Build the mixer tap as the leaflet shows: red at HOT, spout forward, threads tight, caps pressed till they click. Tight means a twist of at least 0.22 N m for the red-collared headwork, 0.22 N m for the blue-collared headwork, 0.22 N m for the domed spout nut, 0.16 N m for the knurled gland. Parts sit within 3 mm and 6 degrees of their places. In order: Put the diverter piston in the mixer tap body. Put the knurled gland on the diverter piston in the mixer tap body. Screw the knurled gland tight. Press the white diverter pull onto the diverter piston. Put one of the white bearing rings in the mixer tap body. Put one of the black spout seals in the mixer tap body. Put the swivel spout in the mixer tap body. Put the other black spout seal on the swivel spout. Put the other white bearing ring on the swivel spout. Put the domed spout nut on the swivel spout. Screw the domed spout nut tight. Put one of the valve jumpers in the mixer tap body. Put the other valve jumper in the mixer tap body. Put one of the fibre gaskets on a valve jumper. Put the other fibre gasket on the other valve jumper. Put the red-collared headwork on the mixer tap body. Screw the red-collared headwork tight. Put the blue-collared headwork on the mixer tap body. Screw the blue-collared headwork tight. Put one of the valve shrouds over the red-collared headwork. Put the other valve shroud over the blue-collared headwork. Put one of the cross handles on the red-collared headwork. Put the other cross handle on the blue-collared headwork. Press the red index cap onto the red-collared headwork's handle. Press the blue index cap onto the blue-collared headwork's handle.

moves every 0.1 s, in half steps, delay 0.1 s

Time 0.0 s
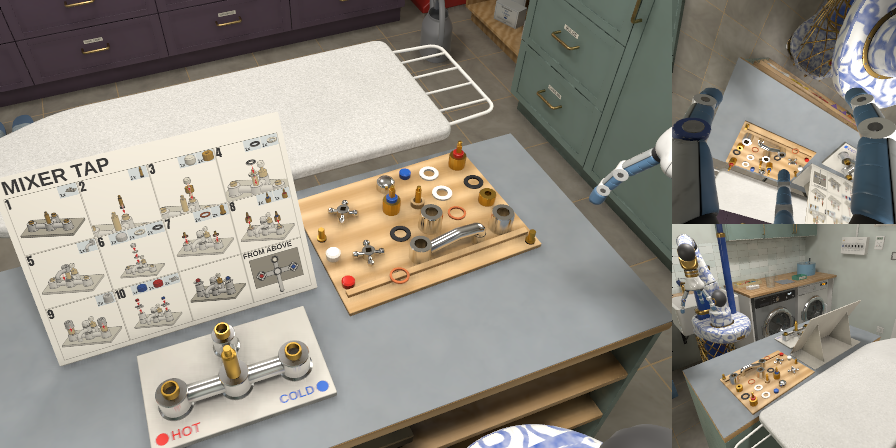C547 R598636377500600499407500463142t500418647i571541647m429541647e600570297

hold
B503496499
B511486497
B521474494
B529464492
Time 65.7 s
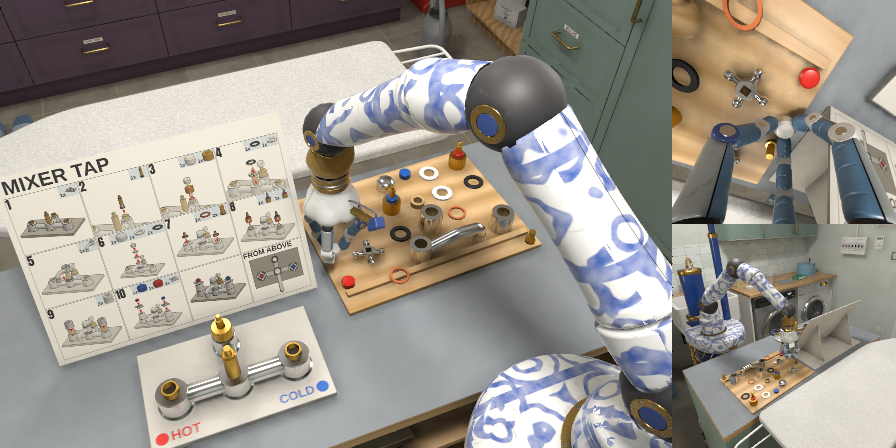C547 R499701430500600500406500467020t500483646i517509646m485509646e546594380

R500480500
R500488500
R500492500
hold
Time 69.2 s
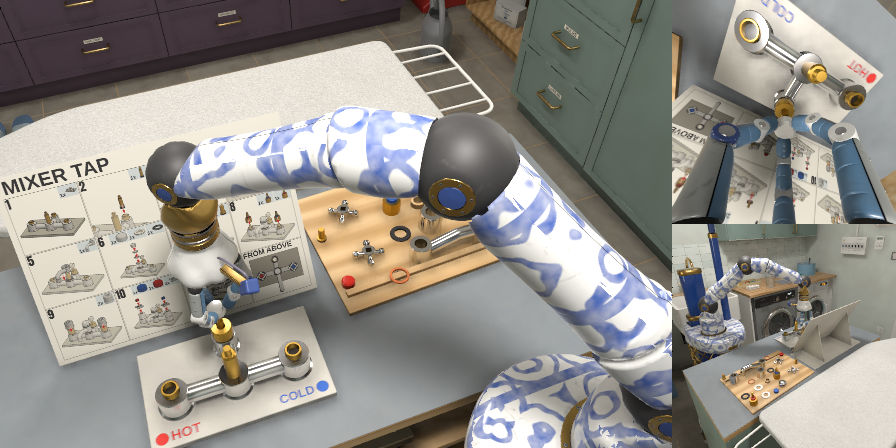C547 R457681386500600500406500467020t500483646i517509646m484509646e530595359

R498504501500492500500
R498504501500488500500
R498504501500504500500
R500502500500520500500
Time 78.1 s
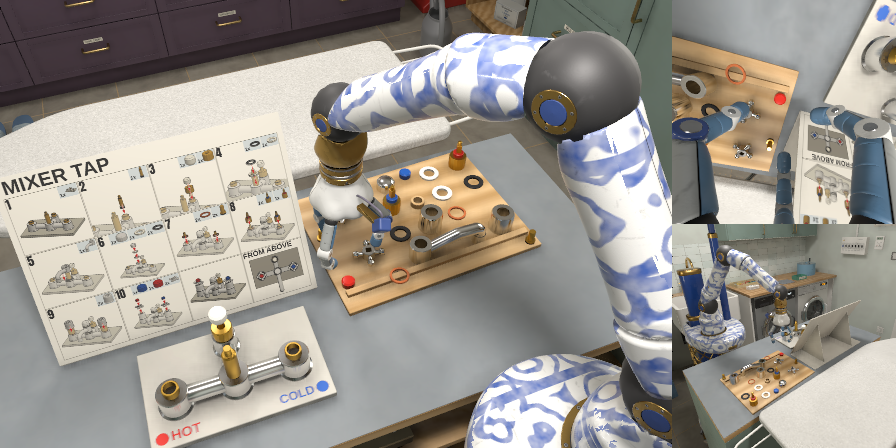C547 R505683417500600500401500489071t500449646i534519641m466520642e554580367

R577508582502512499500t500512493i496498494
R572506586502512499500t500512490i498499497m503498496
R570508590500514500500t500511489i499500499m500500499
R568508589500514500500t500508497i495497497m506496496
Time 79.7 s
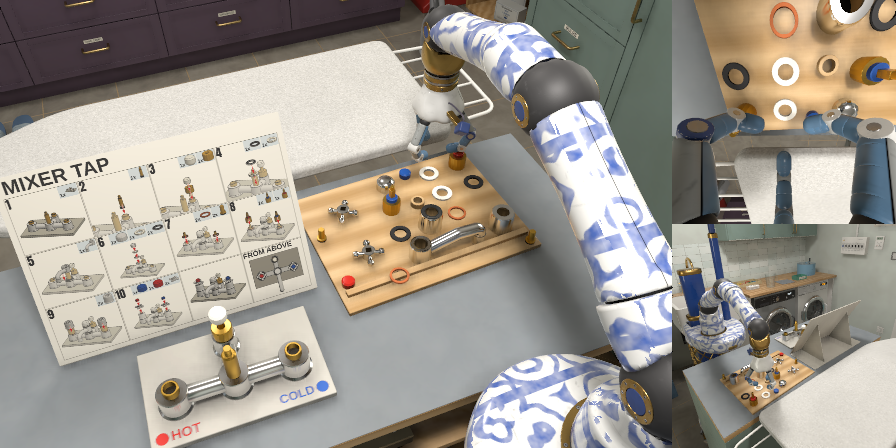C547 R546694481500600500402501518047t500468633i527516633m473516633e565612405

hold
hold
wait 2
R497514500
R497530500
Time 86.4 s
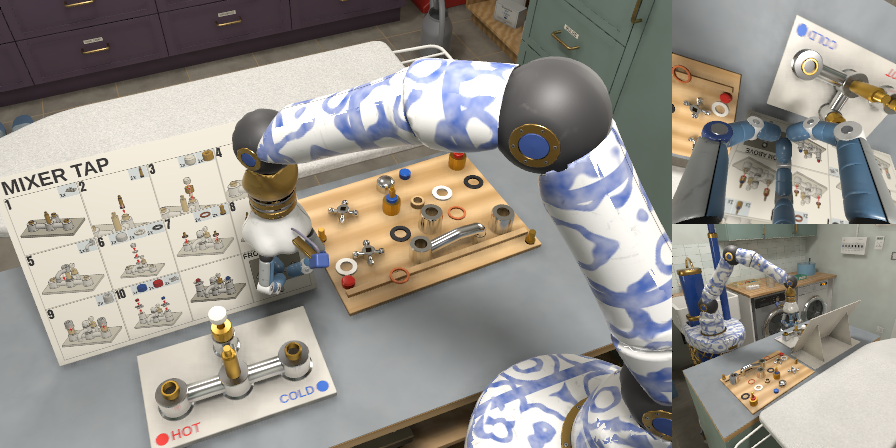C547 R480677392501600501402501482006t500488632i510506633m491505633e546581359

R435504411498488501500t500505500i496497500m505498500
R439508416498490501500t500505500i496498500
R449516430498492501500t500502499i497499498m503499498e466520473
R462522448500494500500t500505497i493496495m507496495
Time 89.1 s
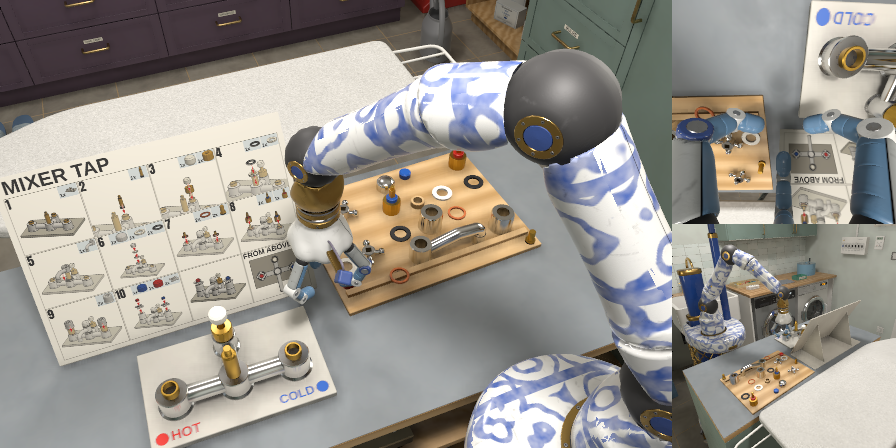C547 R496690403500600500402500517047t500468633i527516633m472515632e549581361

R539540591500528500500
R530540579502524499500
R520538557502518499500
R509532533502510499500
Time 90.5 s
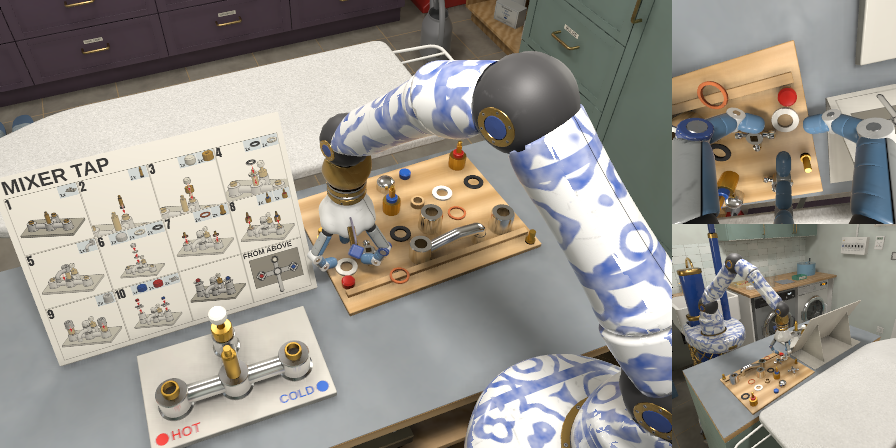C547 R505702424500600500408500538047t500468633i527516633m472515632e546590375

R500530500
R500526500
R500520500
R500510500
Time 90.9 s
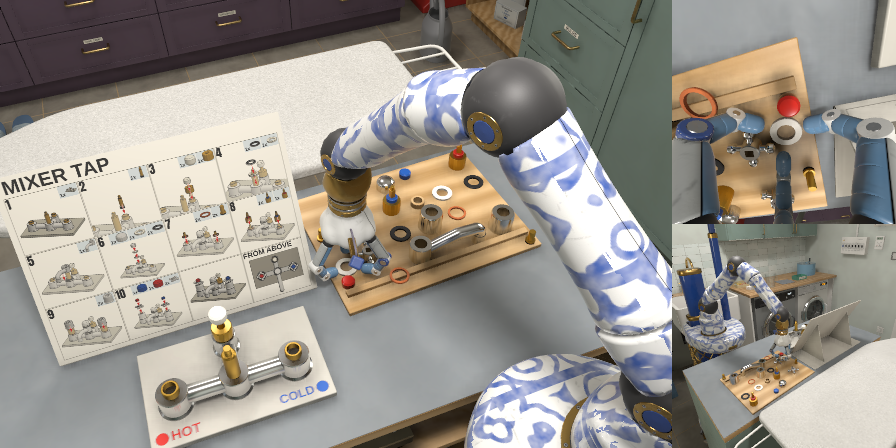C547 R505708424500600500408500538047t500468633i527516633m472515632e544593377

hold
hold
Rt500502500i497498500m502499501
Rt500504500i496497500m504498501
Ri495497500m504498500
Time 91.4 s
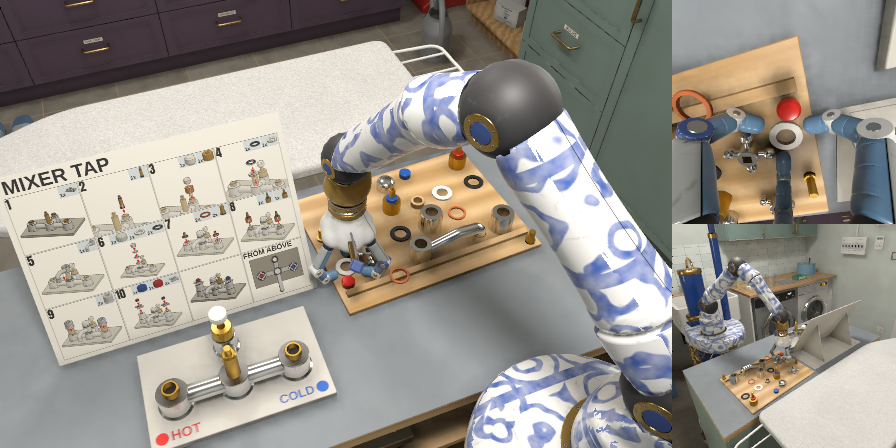C547 R505710424500600500408500538047t500469633i527515633m473515632e544593377

Rt500503500i495497500m505498500
Rt500506500i495498500m505498500
Ri495498500m505498500
Ri495497500m505497500
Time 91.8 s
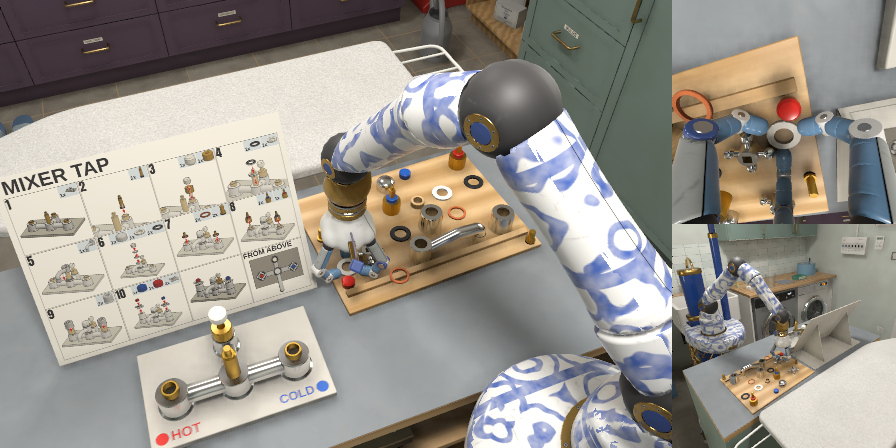C547 R505710424500600500408500538035t500474633i521512633m478513633e544593377

Rt500500499i497498498m503498498
Rt500502497i495497496m505497496
hold
Rm504498498
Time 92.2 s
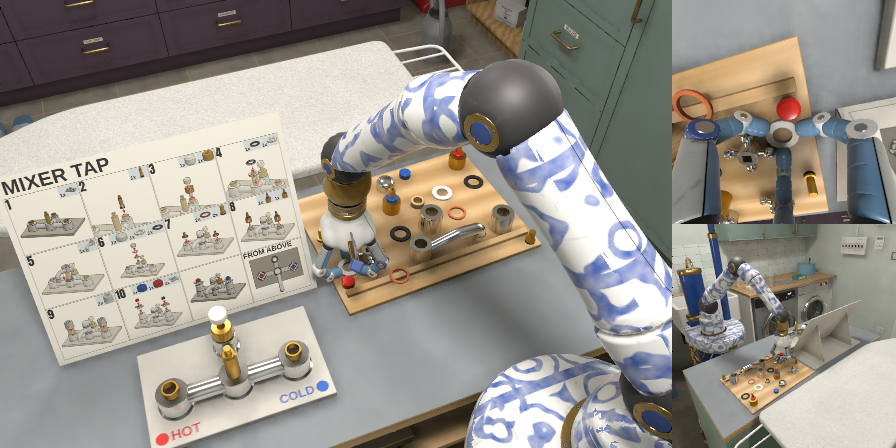C547 R505710424500600500408500538031t500475632i519511632m480512632e544593377

Ri496498498
Rm505498498
Rt500504498i495497497m506497497
hold
Rt500505498i493496496m507496496
Ri493495496m508496496
Rt500506497i492495495
R500500500
R500496500
R500492500
R500486500
R500482500
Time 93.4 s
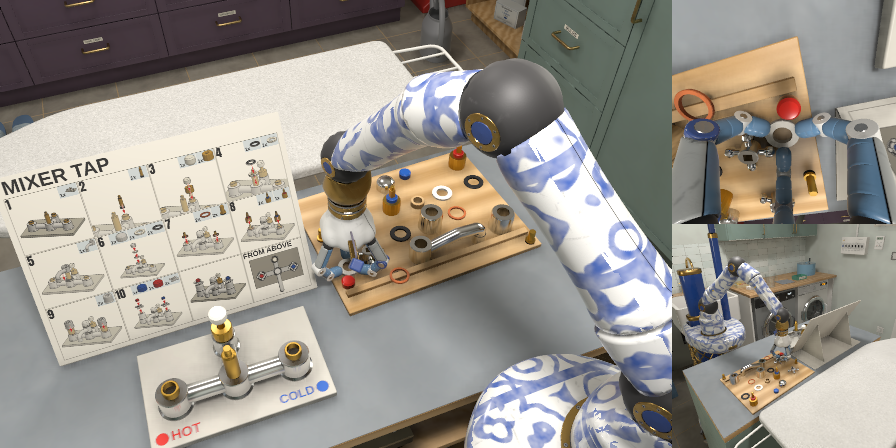C547 R505709424500600500408500538031t500475632i519511632m480511632e544593377

R500480500
R500478500
R500480500
R501486502
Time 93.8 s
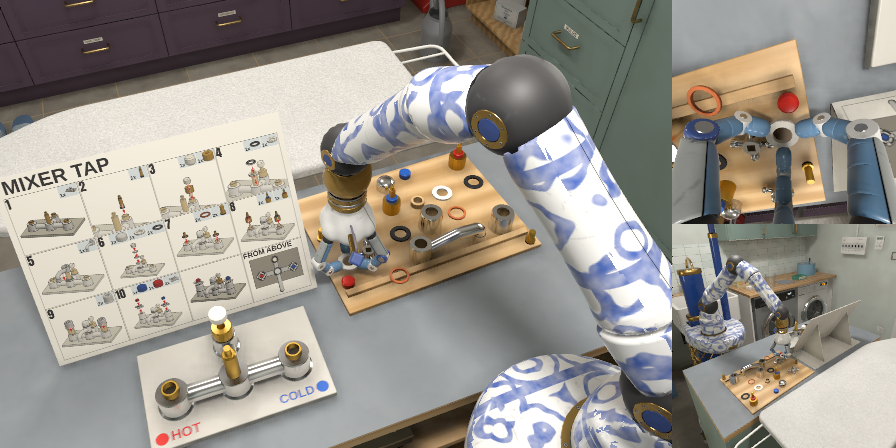C547 R505705424500600500408500538031t500475632i519511632m480511632e545591376

R500492500
hold
hold
hold
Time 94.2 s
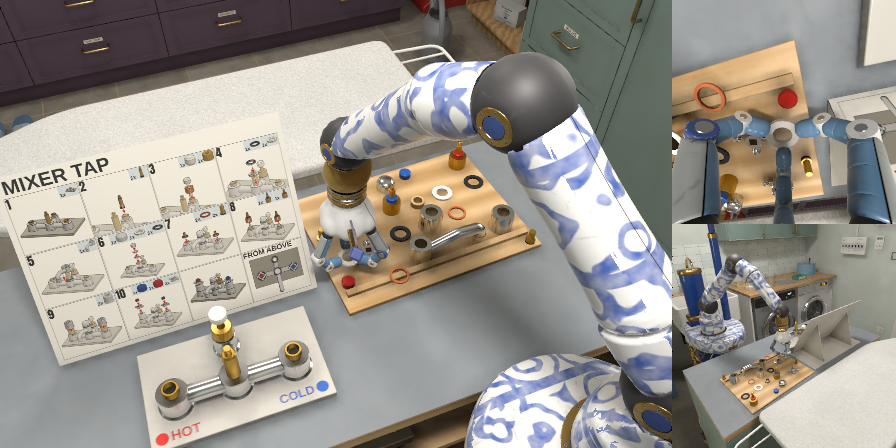C547 R505703424500600500408500538031t500475632i519511632m480511632e546590375

R497494482499496498500
R492486461500490500500e497484472
R481476440500484500500
R473468426500478500500
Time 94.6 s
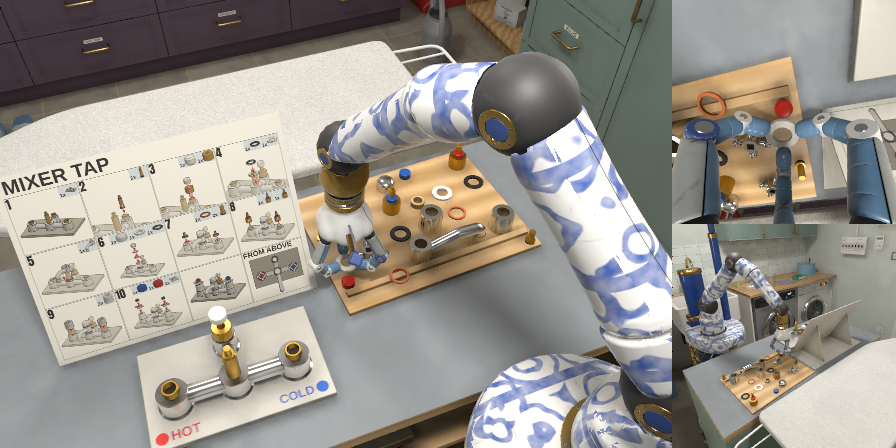C547 R503701418500600500406500534031t500475632i519511632m480511632e546588372

R464464417500474500500
R458462412500474500500i493494495
R451460412499474498500
R445460414499472498500
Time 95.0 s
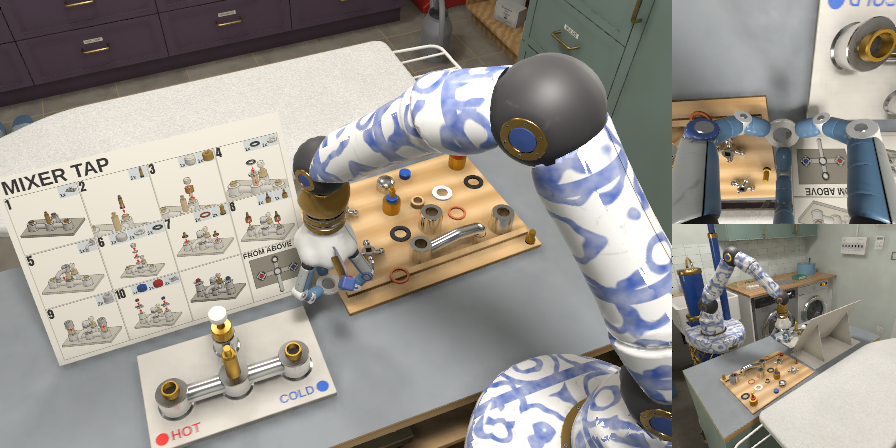C547 R495694401500600500401500516031t500475632i519511632m480511632e547583363

R440460418499472498500
R436462423500472500500
R431464426500472500500
R427466430498472501500
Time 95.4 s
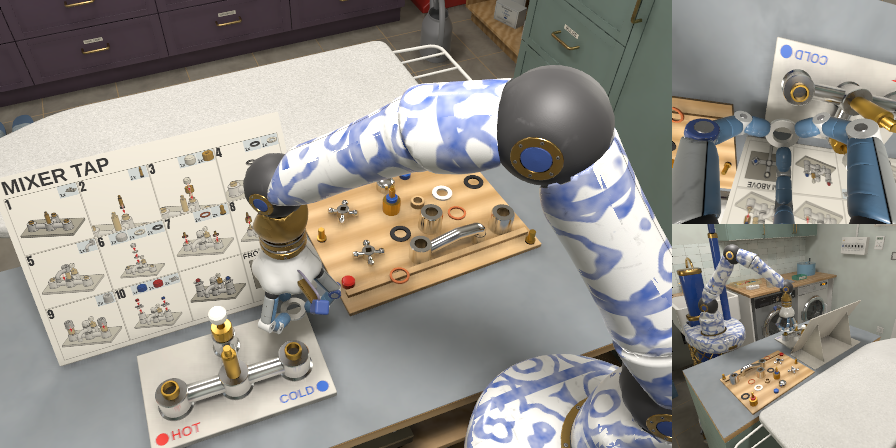C547 R482685384501600501400501496031t500475632i519511632m480511632e545581355

R425472434498472501500
R426480443498474501500
R439494458500480500500
R454508471500486500500
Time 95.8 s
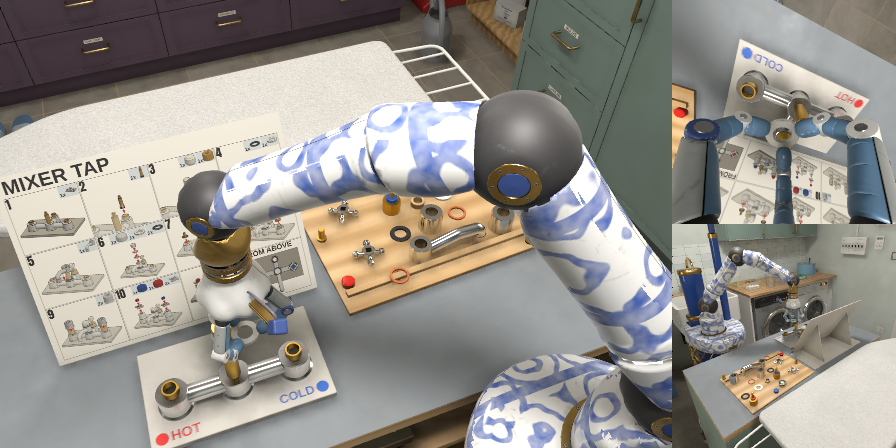C547 R467680371501600500403501477031t500475632i519511632m480511632e539584352

R475522486
R491528494498496501500
R500520500
hold
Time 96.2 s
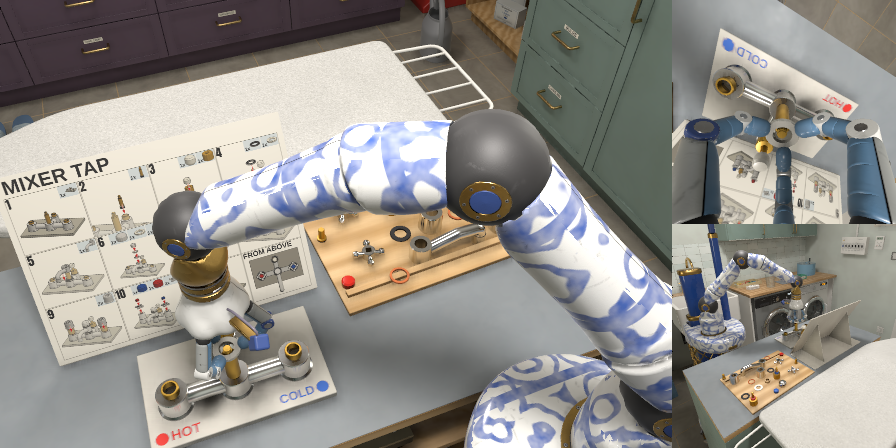C547 R462685369501600500404501472031t500475632i519511632m480511632e534588351

hold
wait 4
R500502500
R500506500
R502508499
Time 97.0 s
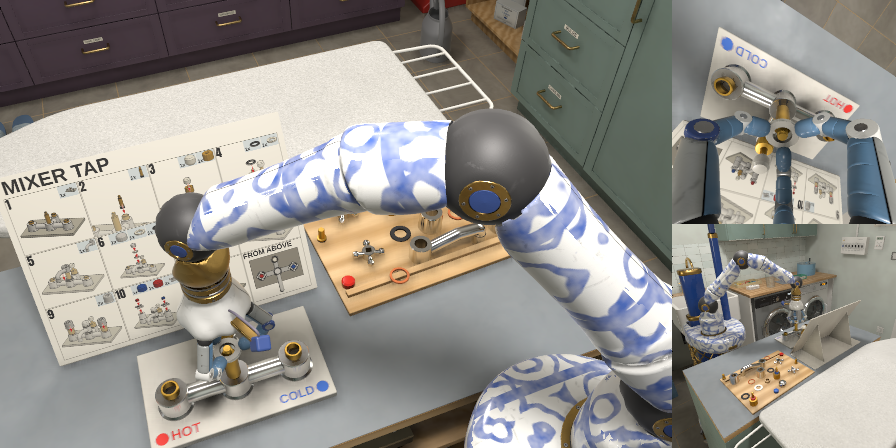C547 R462685369501600500404501472031t500475632i519511632m480511632e534588352

R500506500501500502500
R498506501
R498506501
R501506502
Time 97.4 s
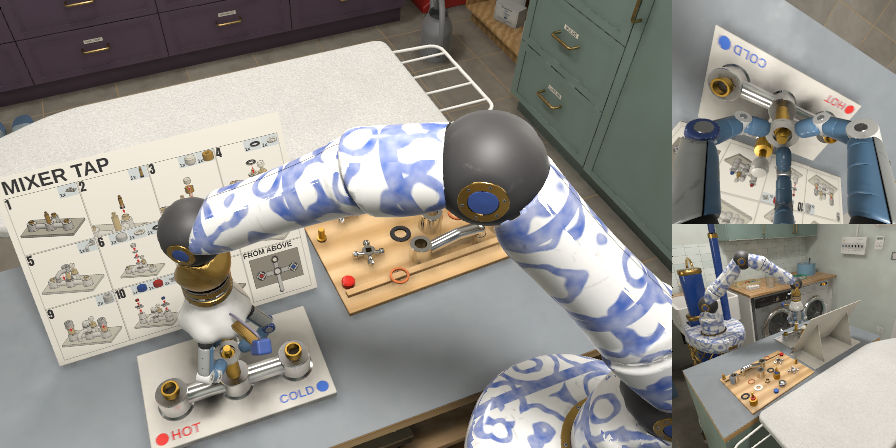C547 R462687369500600500404500472031t500475632i519511632m480511632e533589352

R500506500
R500506500
hold
hold
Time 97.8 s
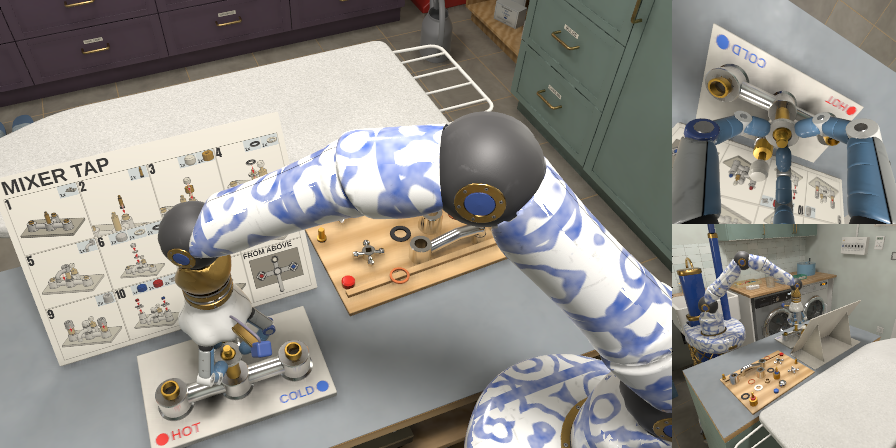C547 R462688369500600500404500472031t500475632i519510632m480511632e533589352

R500510500
R500520500
R500530500
R500534500
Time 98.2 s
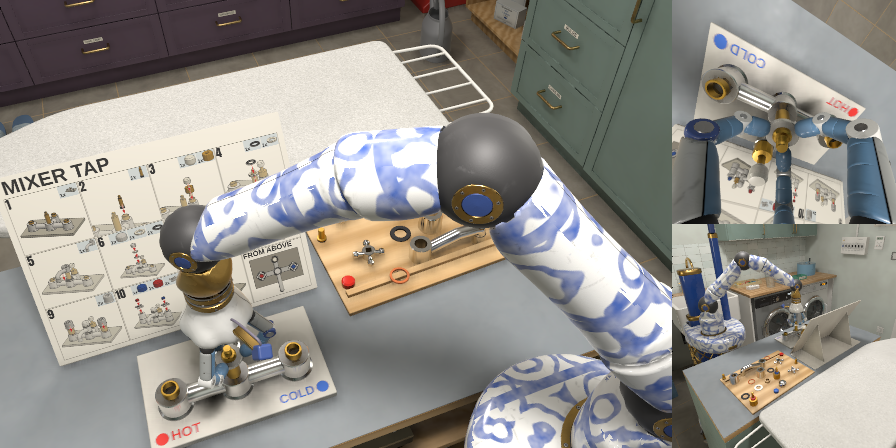C547 R462690369500600501404500472031t500475632i519510632m480511632e532590352

R500534500
R500532500
R500526500
R500516500
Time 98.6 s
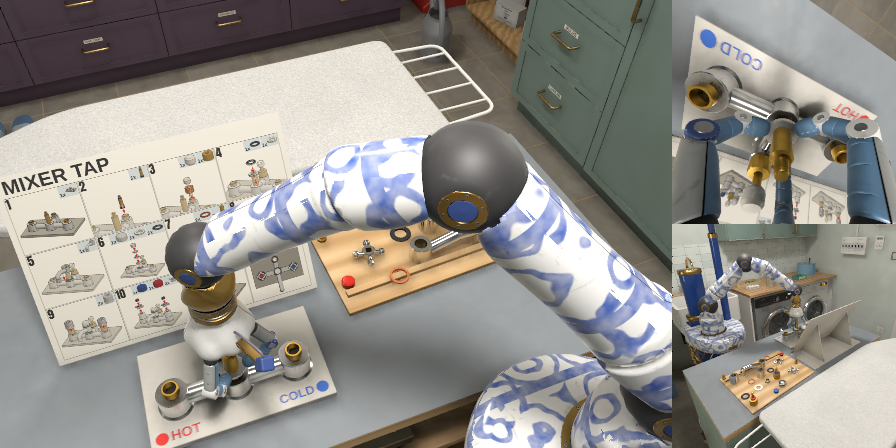C547 R462697369500600500404500472031t500475632i519510632m480511632e530593353

R500508500
hold
Ri493494495m508495495
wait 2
Rt500503499i496497498m504497498
Rt500501500i499500500m501500500
Rt500499500i501501500m499501500
Rt500498500i502501500m498501500
Rt500497500i503502500m497502500
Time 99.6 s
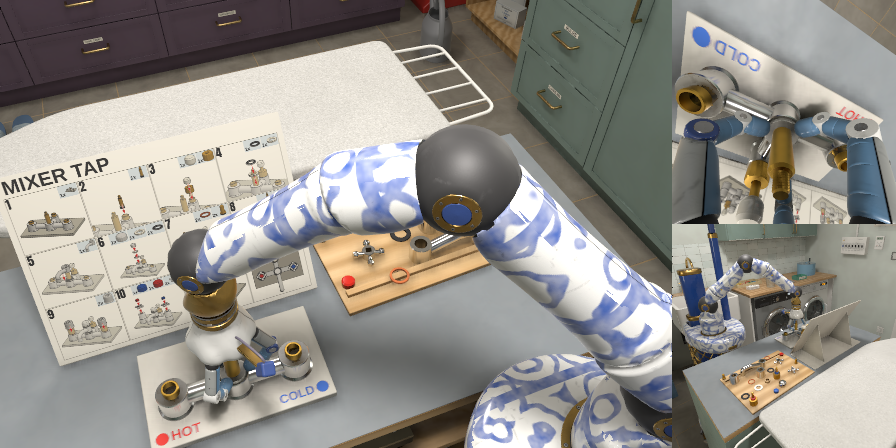C547 R462699369500600501404500472031t500475632i519510632m480511632e529593353

Rt500496500i503502500m497502500
Ri504502500m497502500
Rt500499500i503502500
R500494500
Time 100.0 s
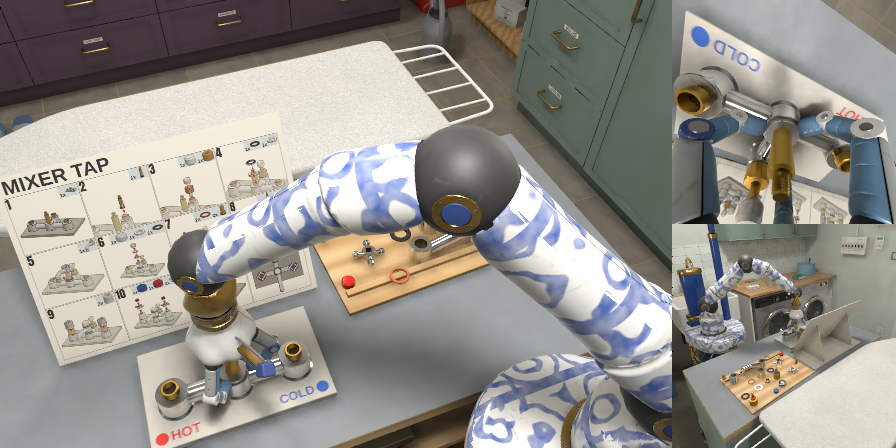C547 R462700369500600501404500472039t500471632i523512632m476513632e529594353

R500484500
R503472500i501501500
R503458500
R500448500
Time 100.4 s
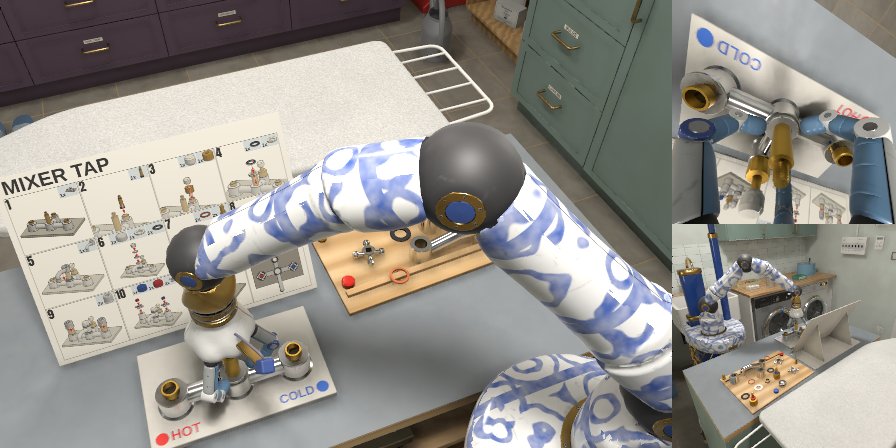C547 R462697369500600501404500472042t500471632i525514632m475514632e530592353

R500442500
R500446500
R500458500
R500474500
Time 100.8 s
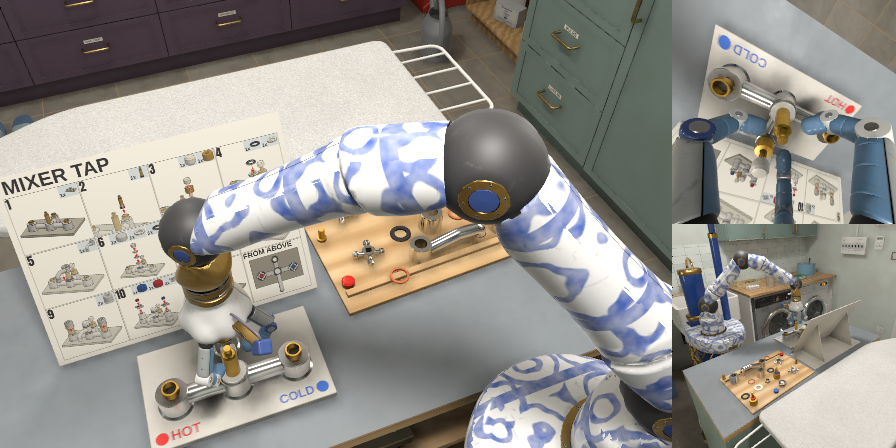C547 R462685369500600501404500472042t500471632i525514632m475514632e534588352

R500488500
hold
hold
hold
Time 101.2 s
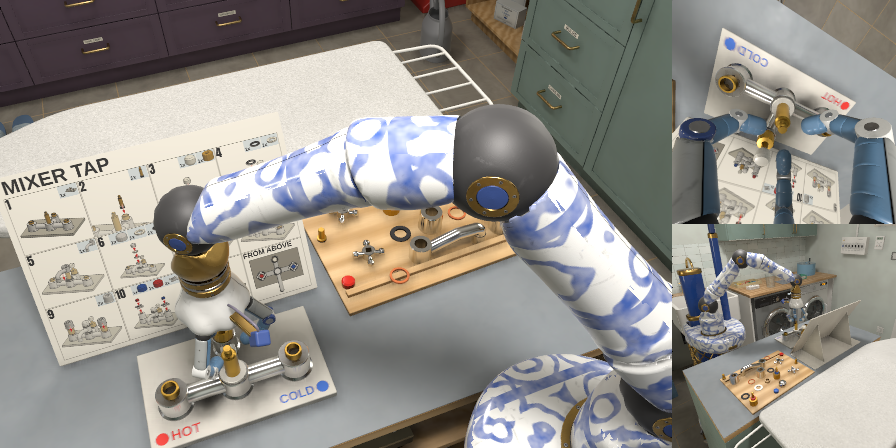C547 R462682369500600500404500472042t500471632i525514632m475514632e535587352

R511492512t500498500i502502500m498502500
R524484527500498500500
R543484545500496500500e529478506
R558490559500496500500
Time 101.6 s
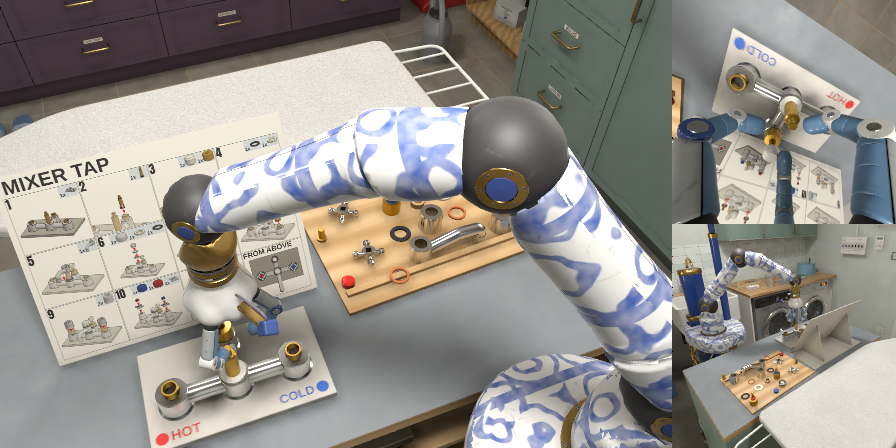C547 R466680372500600500404500471046t500469632i527516632m474516632e537586352

R568494569500494500500
R575498576499494498500
R577502578500494497500
R575504576502494499500
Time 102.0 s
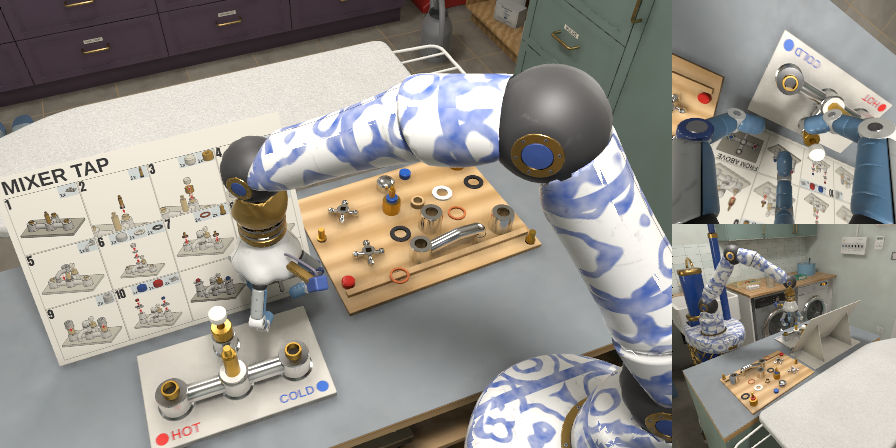C547 R480679387500600500406500467047t500469632i527516632m473516632e545581356

R574504577502494499500
R574504577499494498500
R574504577499494498500
R575506576500494500500
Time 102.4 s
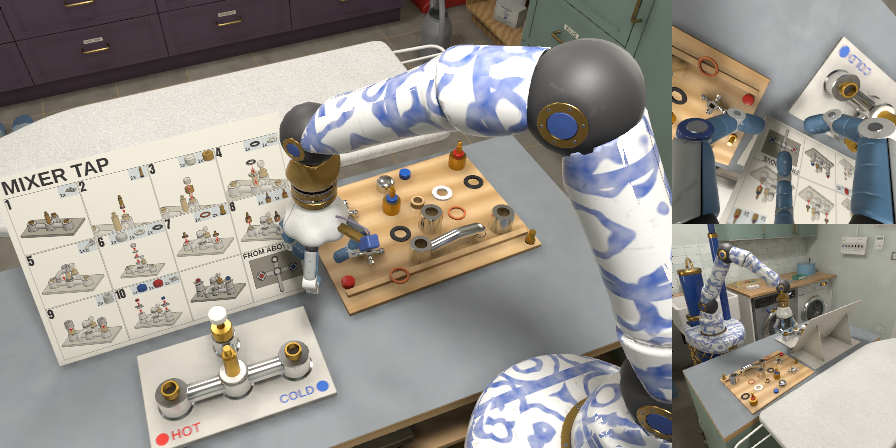C547 R496680403500600500407500463047t500469632i527516632m473516632e553578361

R575508576502494499500
R575508576502494499500
R574508577502494499500
R574508577500494500500
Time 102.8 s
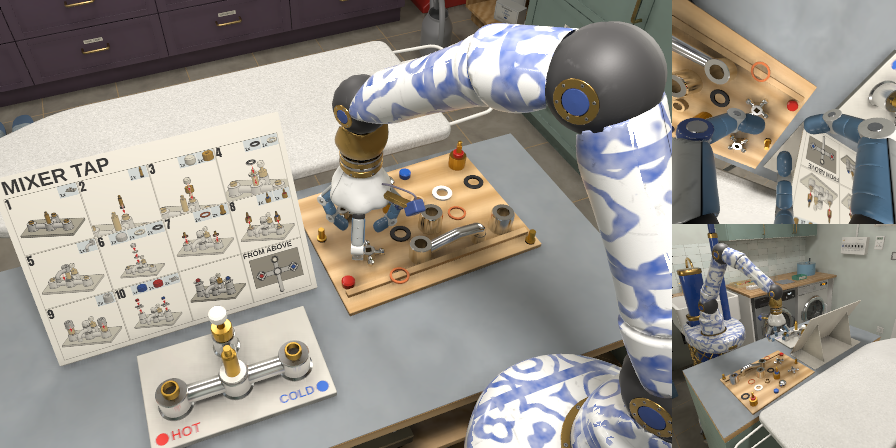C547 R512682419500600500409500458047t500469632i527516632m473516632e559578367

R575508576500494500500
R575508576502494499500
R575508576502494499500
R574510577500494500500
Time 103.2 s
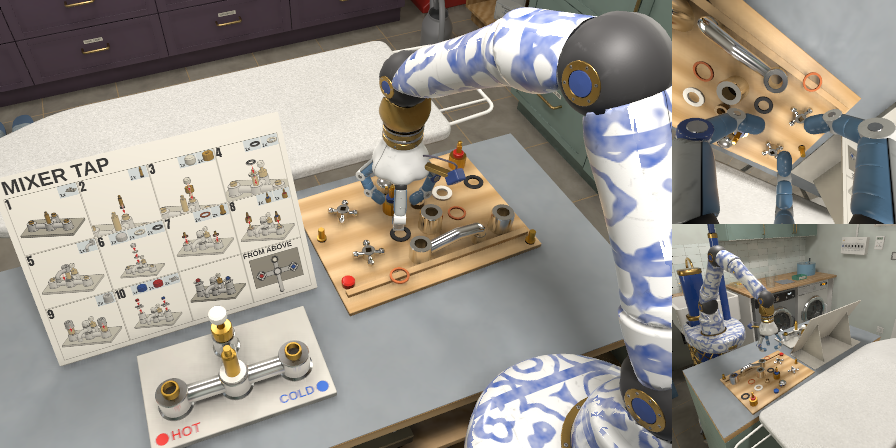C547 R528684435500600500411500454047t500469632i527516632m473516632e564580374

R574510577500494500500e517520540
R574512575502494499500
R574512575502492499500
R575514576
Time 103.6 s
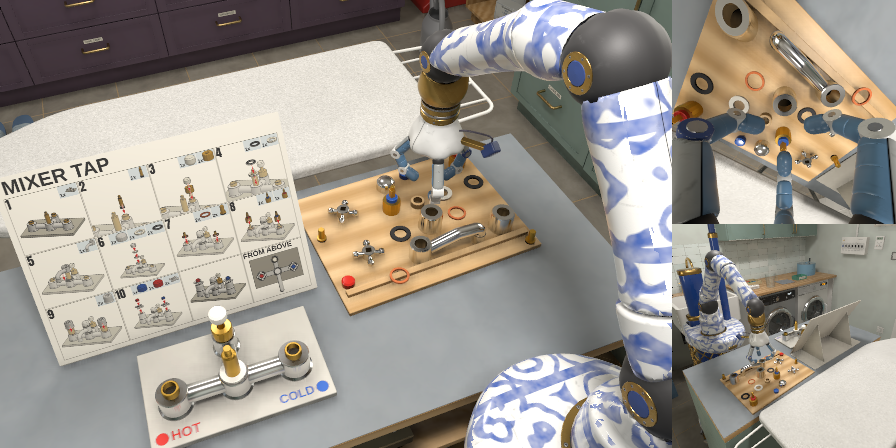C547 R543686450501600499413500450047t500469632i527516632m473516632e568584383

R574514577503494500500
R571516574503494500500
R567518568502494499500
R558522559502494499500
